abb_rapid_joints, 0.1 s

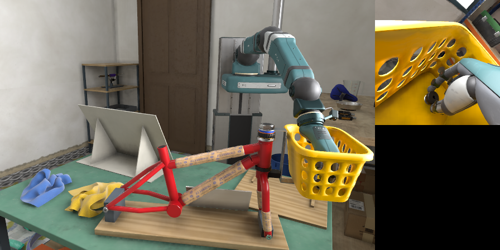R joints -1 75 45 23 0, 836 23 935, 0 0 -100, 100 1 0, 3, tips 4 33 125, 26 57 125, 7 44 70. Torso joints 756. Base. Camera 1439 -322 1234, -97 2 -26, 2 100 2
MoveAbsJ [-0.6,75.4,44.6,23.1,-0.1], vmax, fine, tool0;
g_MoveTo 2.9;
Set_thumb [3.7,32.7,124.6];
Set_index [25.9,57.4,125.2];
Set_middle [6.7,43.8,70.1];
Set_torso [756.1];
Set_base [0.0,0.0,0.0];

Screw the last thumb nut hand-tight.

MoveAbsJ [-0.6,75.5,44.5,23.1,-0.1], vmax, fine, tool0;
g_MoveTo 0.0;
Set_thumb [16.2,42.7,121.6];
Set_index [19.8,49.0,121.2];
Set_middle [6.6,43.7,70.1];
